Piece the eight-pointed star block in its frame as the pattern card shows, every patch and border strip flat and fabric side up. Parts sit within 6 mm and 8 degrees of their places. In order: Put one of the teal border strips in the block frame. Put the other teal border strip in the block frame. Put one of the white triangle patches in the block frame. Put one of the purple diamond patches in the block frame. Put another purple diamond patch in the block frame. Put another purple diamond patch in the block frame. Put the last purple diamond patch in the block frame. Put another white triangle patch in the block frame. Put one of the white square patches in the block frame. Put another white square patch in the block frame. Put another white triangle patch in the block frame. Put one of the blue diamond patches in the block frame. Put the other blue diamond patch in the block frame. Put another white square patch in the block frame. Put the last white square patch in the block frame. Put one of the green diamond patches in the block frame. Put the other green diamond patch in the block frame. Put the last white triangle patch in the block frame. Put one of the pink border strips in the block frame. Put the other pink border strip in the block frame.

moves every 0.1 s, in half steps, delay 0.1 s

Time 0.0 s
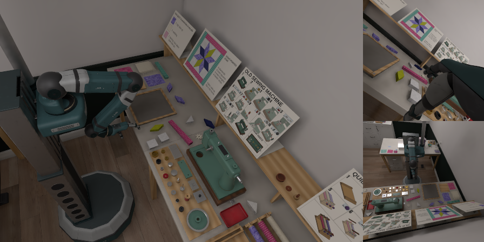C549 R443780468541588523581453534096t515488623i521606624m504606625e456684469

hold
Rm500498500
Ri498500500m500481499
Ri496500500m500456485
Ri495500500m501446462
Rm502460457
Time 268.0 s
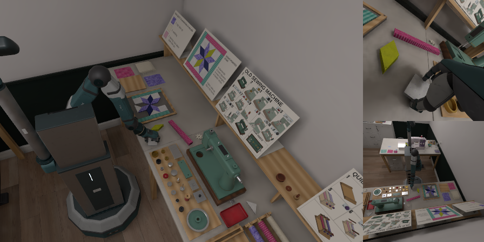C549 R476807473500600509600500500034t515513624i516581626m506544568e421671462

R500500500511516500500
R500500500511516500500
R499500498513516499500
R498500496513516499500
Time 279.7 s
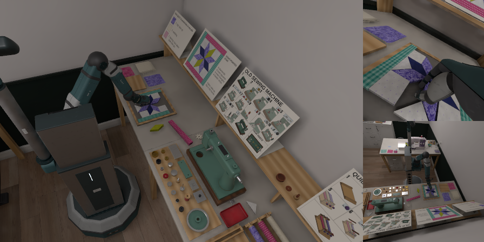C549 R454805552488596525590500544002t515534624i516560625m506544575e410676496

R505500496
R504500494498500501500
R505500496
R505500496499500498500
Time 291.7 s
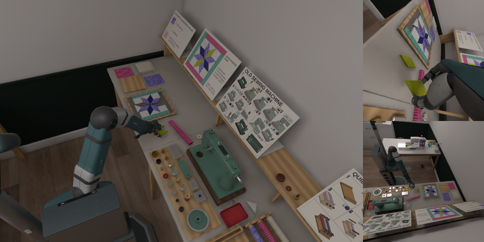C549 R490786470549587502497500600023t515520624i515573626m506544569e440668393

R542500416499516498500t501504500m500500499
R542502416500518500500
R541504414498520501500
R541502414498520501500
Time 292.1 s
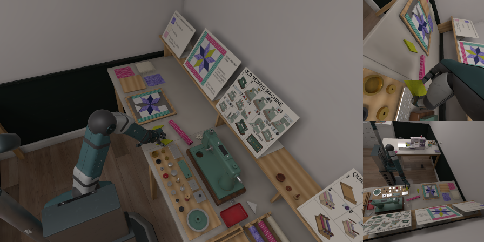C549 R497786452549587496510499600023t515520624i515573626m506544568e441665386

R539502415498520501500
R541500419499520498500
R539500419499520498500
R535502426497518499500
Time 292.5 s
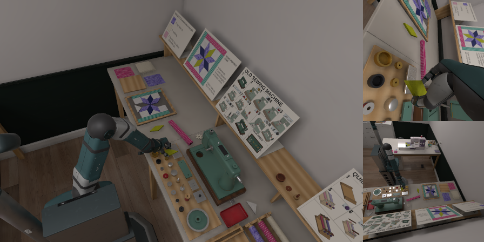C549 R505786436548587489523500597023t515520625i515573626m507544568e442663380

R529502441498514501500
R522502460500510500500
R512500477
R507500490499502498500
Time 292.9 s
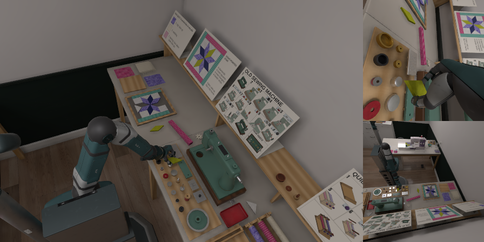C549 R509786425547587484532500595023t515520625i515573626m507544568e443663377

hold
hold
hold
B504500500
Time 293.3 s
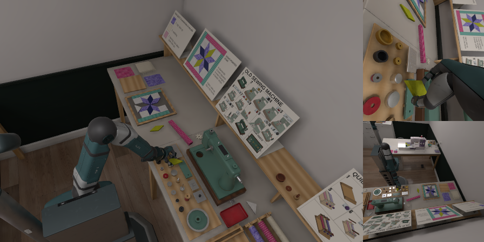C549 R510786424547587484532500595023t515520625i515573626m507544568e443663377

B510500500
B519500500
B527500501
B535500501
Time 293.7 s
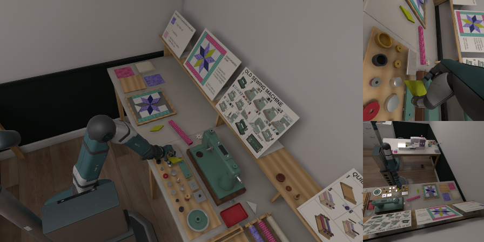C549 R508786429547587484532500595023t515520625i515573626m507544568e440663383

B541500500
B548500500
B554500500
B560500500
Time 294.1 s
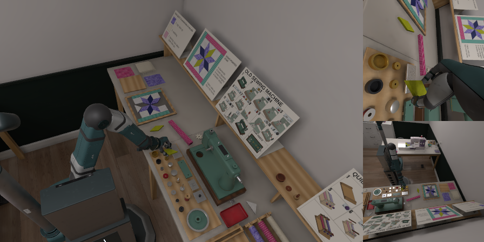C549 R500786446547587484532500595023t515520625i515573626m507544568e432663401

B564500500
B568500500
B571500501
B573500501
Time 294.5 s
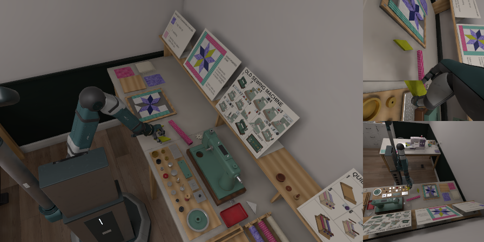C549 R489786470547587484532500595023t515520625i515573626m507544568e421663426

B574500501
B574500500
B575500500
B573500500
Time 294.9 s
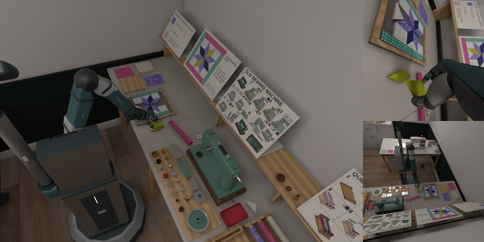C549 R476786498547587484532500595023t515520625i515573626m507544568e408663455

B570500501
B568500501
B564500501
B559500500
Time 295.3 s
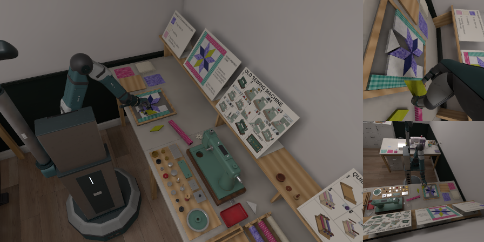C549 R463786525547587484532500595023t515520625i515573626m507544568e396663480

B553500500
B547500500
B541500500
B534500500
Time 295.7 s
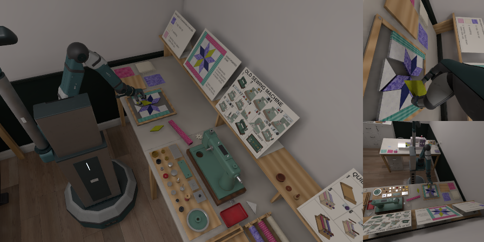C549 R454786545547587484532500595023t515520625i515573626m507544568e387663499

B526500500
B518500500
B510500500
hold
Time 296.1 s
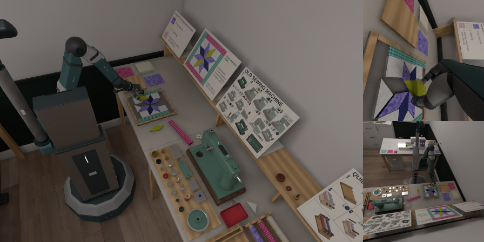C549 R450786554547587484532500595023t515520625i515573626m507544568e384663506

hold
hold
R498500501
hold
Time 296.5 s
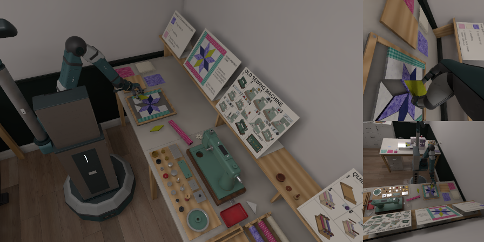C549 R450786554547587484532500595023t515520625i515573626m507544568e384663507

hold
R500510500
R503522501
R504536500
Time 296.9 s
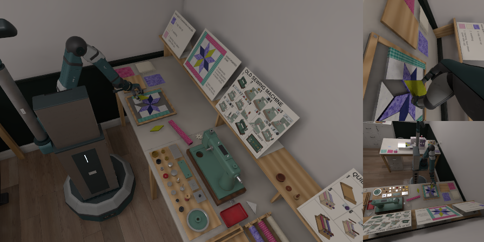C549 R450788554547587484532500595023t515520625i515573626m507544568e385664508

R504544500
R503548501
R503546503
R501536502
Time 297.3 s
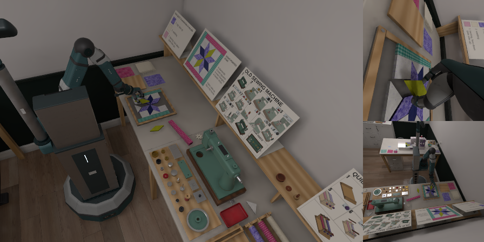C549 R451798554547587484532500595023t515520625i515573626m507544568e393669514

R500524500
R498514501
R498508501
R500506500
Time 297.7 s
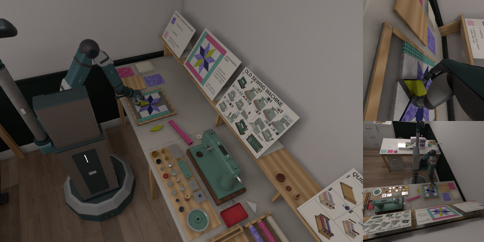C549 R451802554547587484532500595023t515520625i515573626m507544568e396671516

R500506500
hold
R501502502
R500502500
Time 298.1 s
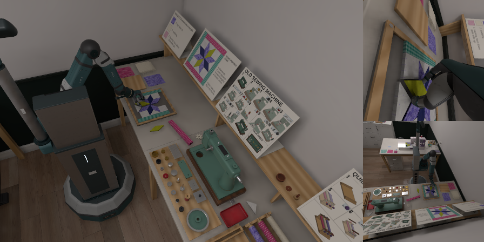C549 R451803555547587484532500595023t515520625i515573626m507544568e396672516

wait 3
Rt500502500i500498500
Rt500501500i500499500
Rt500498500i500502500
Rt500496500i500504500
hold
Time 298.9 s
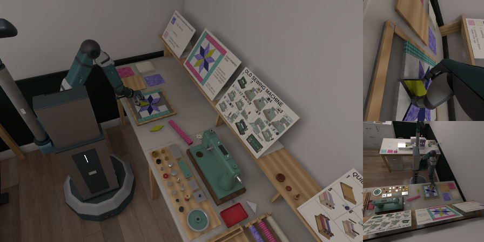C549 R451803554547587484532500595025t515519625i515574626m507544568e397672516

Ri500503500m500500501
Ri500501500m500500504
Rm500500505
hold
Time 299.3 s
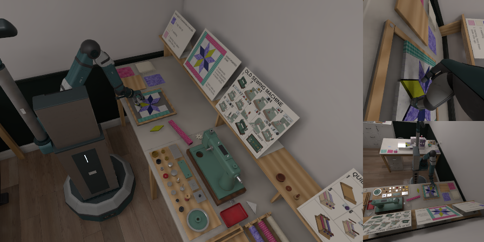C549 R451803554547587484532500595029t515516625i515577626m507543571e397672516

Rt500501500m500500502
hold
Rm500500501
hold
R500496500501502502500
R500492500
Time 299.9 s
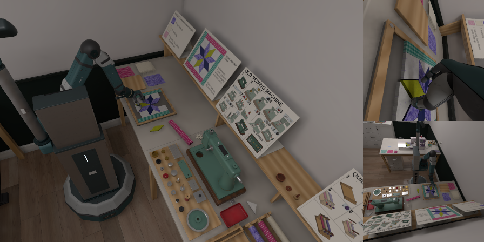C549 R451803554547587484532500595029t515516625i515577626m506543574e396672516

R497488499505506502500t500492500i500508500
R494490496511512506500
R492492492515518509500
R491494491516518511500
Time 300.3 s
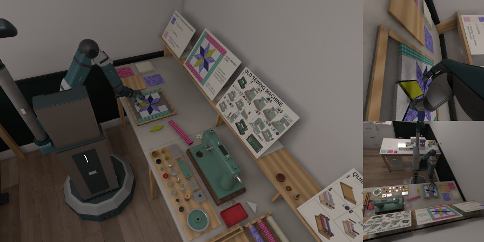C549 R450801554542590486540495592039t515509625i515585626m506543574e395671515

R489494490516518511500
R488494488516520511500
R490496487516520511500
R490496487515520509500
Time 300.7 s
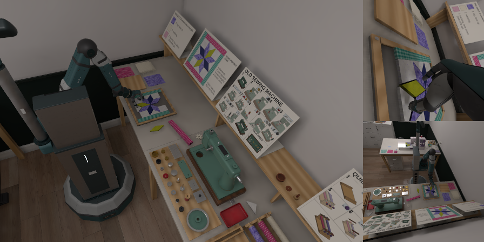C549 R447800552534594491553489584040t515509625i515585626m506543574e394669513

R489498485515520509500
R489500485515520509500
R491508489512516508500
R493518494506508504500
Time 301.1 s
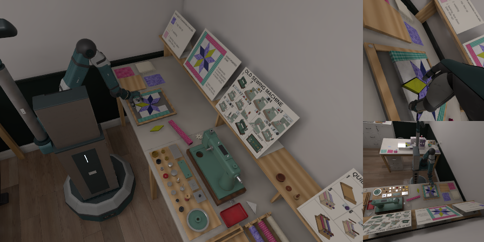C549 R445800549527596497564484575040t515509625i515585626m506543574e394669512

R498522496503504501500
R502518499
R503510501
hold
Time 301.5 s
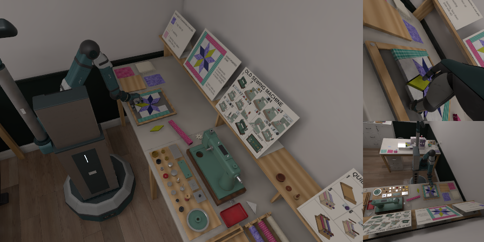C549 R444804549526596498566483573040t515509625i515585626m506543574e397671514

hold
R503502501
R505502502
R506500504
R506500504
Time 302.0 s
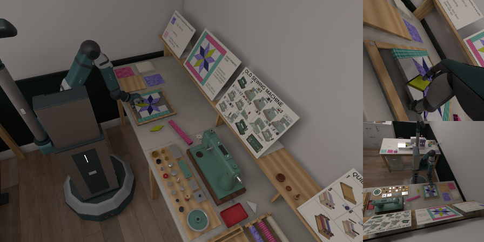C549 R445804549526596498566484574041t515508625i515585626m506543574e397672514

R506500504
R505500502
R505502502
R503502503
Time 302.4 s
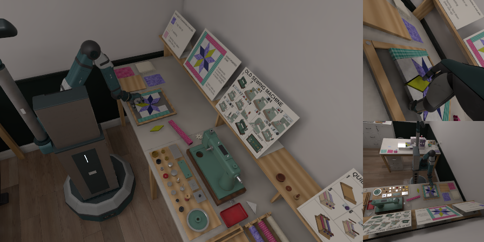C549 R446804550526596498566484574041t515508625i515585626m506543574e398672514

R503500503
hold
hold
hold
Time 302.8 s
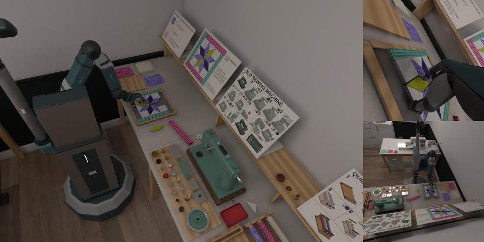C549 R447804550526596498566484573041t515508625i515585626m506543574e398672514

R501502502
R503502503
hold
hold
hold
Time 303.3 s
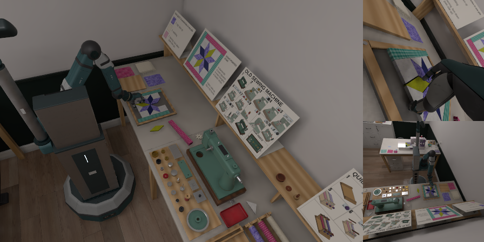C549 R447804550526596498566484574042t515507625i515585626m506543574e398672514

R498482501
R495462504500498500500
R491450524499492498500
R485452546497484497500
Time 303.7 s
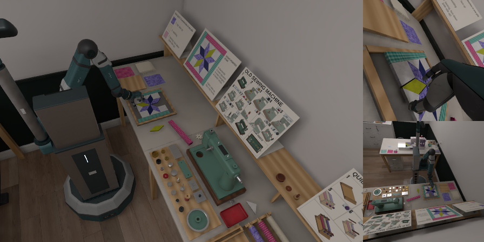C549 R446797552527596498564484575041t515508625i515585626m506543574e392668511

R481468565493476494500
R473486578491470495500t500504500i500496500
R471496587491468495500
R468500591490468493500t500501500i500500499
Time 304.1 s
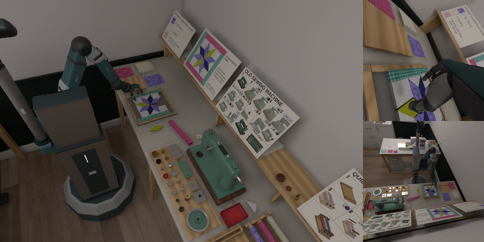C549 R442793567531595498548487587037t515511625i515582626m506543574e387667514

R467498589492468492500t500504500i500497500m500500499
R465496590492470492500t500499500i500499500m500500501
R466496591492470492500t500503500i500495500m500500499
R465496594494470492500t500500499i500501500m500500501
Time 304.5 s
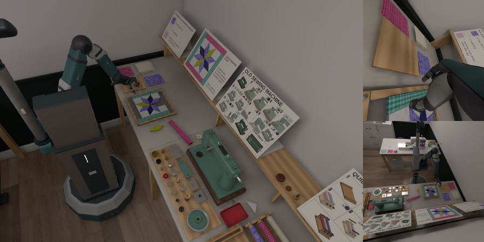C549 R436792585537593499526490596034t515512625i515580625m506543574e385669522

R464496597494470492500i500501500
R461496600493470490500t500499500
R461498600493470490500
R461498600493470490500
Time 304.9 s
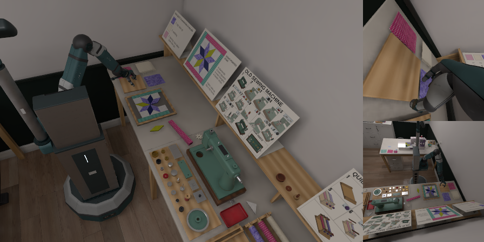C549 R430792605543590503504495600035t515512624i515581625m506543575e383673530

R462498598493472490500
R464498592496474491500
R471498572497480493500
R478498549498486495500
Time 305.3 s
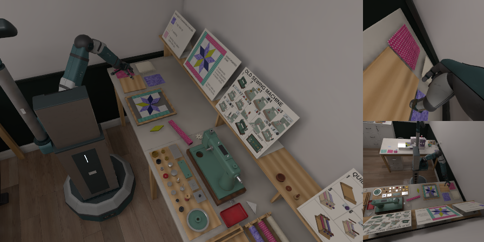C549 R424791624548588507486500599035t515512624i515581625m506543575e381678538

R487498525
hold
hold
hold
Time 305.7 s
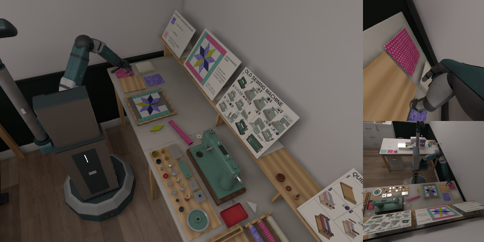C549 R422791627549587508483500599035t515512624i515581625m506543575e381679540

hold
B496500500
B489500500
B480500500
B472500500
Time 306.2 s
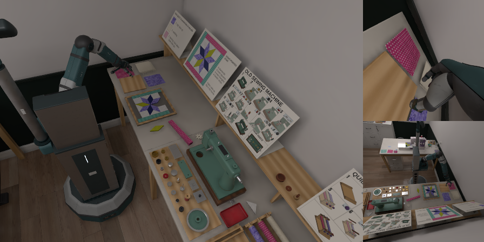C549 R423791625549587508483500599035t515512624i515581625m506543575e382679536

B464500500
B457500500
B450500500
B445500501
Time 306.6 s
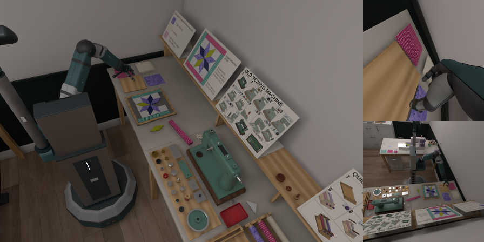C549 R430791610549587508483500599035t515512624i515581625m506543575e390679520

B440500501
R498500501 B434500500
B430500500
B428500500
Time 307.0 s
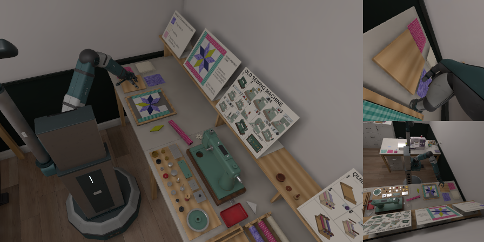C549 R441791587549587508483500599035t515512624i515581625m506543575e401679496

B427500501
B426500501
B426500501
B427500500
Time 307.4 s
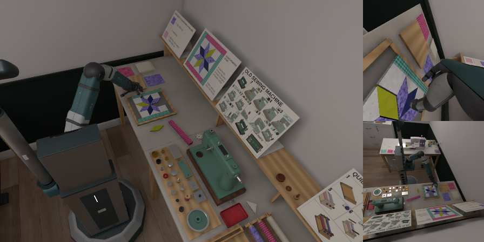C549 R453791559549587508483500599035t515512624i515581625m506543575e414679468

B429500500
B433500500
B436500500
B441500500
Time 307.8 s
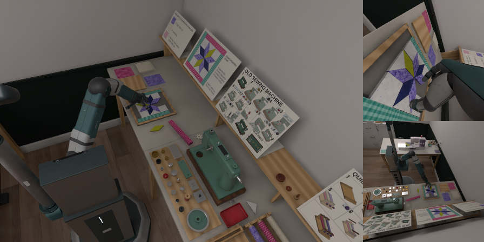C549 R466791533548587508483500599035t515512624i515581625m506543575e426679442

B447500500
B453500501
B460500501
B467500500
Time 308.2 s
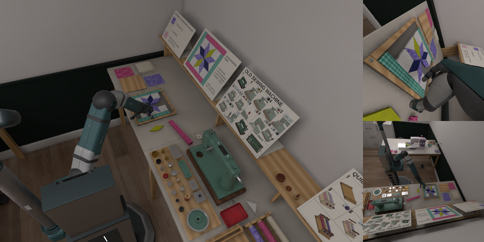C549 R475791514548587508483500599035t515512624i515581625m506543575e434679424

B475500500
B484500500
B492500500
hold
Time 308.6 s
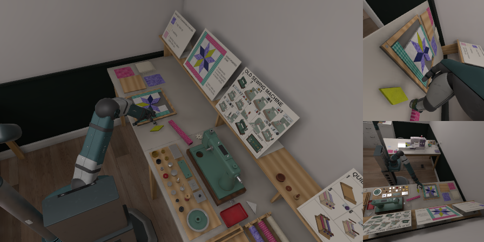C549 R479791505548587509483500599035t515512624i515581625m506543575e437679417

hold
hold
R503510497
R504520494
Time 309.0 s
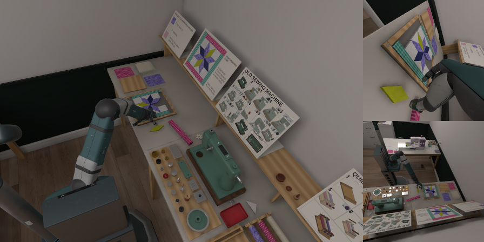C549 R479791505549587508483500599035t515512624i515581625m506543575e438680417

R507534490500502500500
R510542489
R508546488500502500500
R507544490500502500500
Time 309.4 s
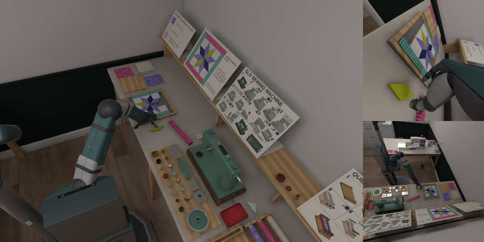C549 R480799503549587508484500599035t515512624i515581625m506543575e440683420

R502536495
R502526499
R500514500
R500508500
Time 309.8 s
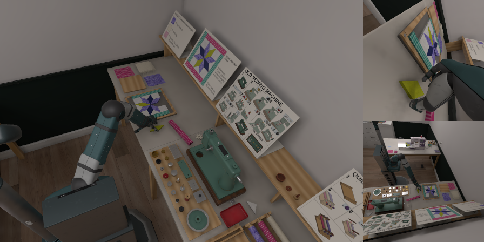C549 R481806502549587507485500599035t515512624i515581625m506543575e441687423

R500508500
R500508500
R500506500
R498504501
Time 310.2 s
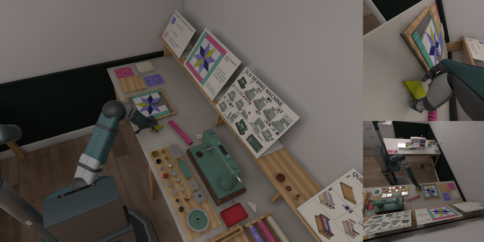C549 R481807502549587507485500599035t515512624i515581625m506543575e442688424

hold
hold
hold
R501500497
R501502497t500505500i500495500
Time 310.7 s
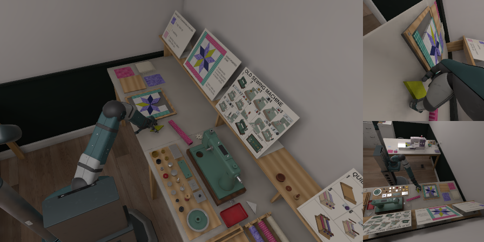C549 R481808502549587507485500599035t515512624i515581625m506543575e442688424

hold
Rt500505500i500495500
Rt500504500i500495500
Rt500504500i500495500
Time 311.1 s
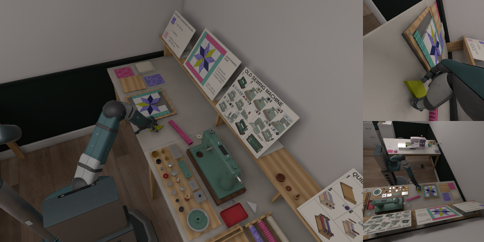C549 R481808502549587507485500599028t514517624i515576625m506543575e442688424

Rt500504500i500495500
Rt501504500i501494500
Rt501505500
Rt501503499i501496499m500500499
Rt501504499i501495499m500500497
Rt501505499i501494499
Rm500500497
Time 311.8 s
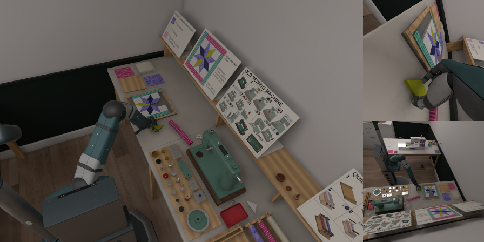C549 R481808502549587508485500599023t515520624i515573625m507543571e442688424

Rm500500497
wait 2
R500498500
R500496500
R500492500
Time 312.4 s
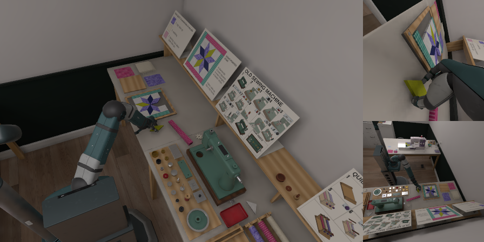C549 R481807502549587507485500599023t515520624i515572626m507543569e442688424

R502488499
R504478498
R507466495500502500500
R513448485500504500500
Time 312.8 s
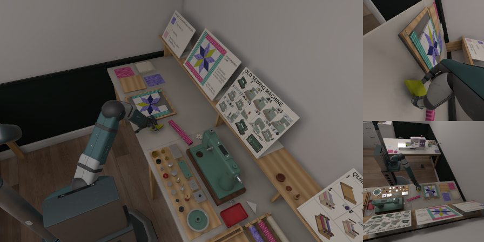C549 R481803501549587507485500599023t515520624i515572626m507543569e441685421

R524438474500506500500
R539446459500510500500
R551462447500514500500
R558472439500516500500
